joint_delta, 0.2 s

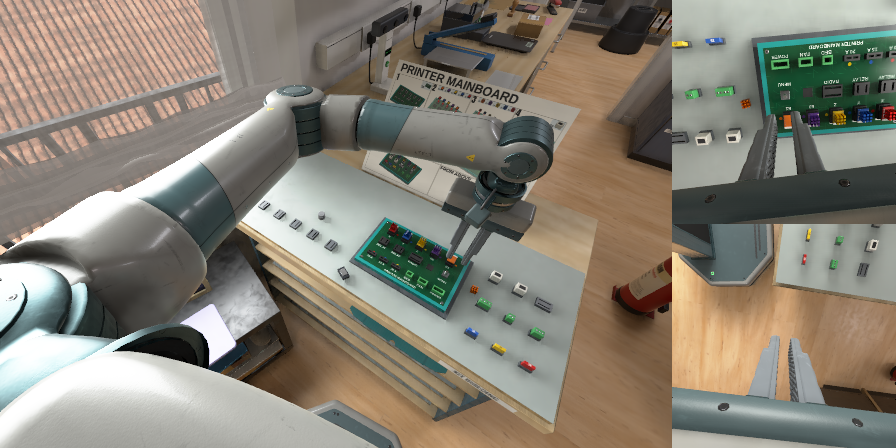R joints 109 74 -83 143 -66 101 -9, 343 -340 1088, 0 0 -100, 99 -16 0, 13. L joints 80 11 -84 102 -99 96 -96, 530 -45 921, 0 0 -100, 10 99 0, 19. Torso joints 705. Base. Camera 123 32 1425, 56 28 -78, 45 -90 0

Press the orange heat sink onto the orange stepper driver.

R500499500500501500501500 L486438487476482495578500 B500500500
